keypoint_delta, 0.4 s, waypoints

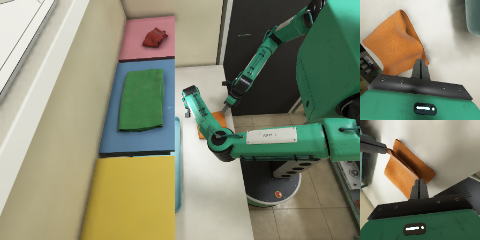R 186 972 609, -43 86 -27, 49 48 72, 2. L 32 966 583, 18 98 -3, -83 17 53, 2. Base. Camera 1027, -7 86 50, 100 8 0

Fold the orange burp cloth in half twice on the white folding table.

R497523522506501494502497487 L488522524519497485512496493 B500500500
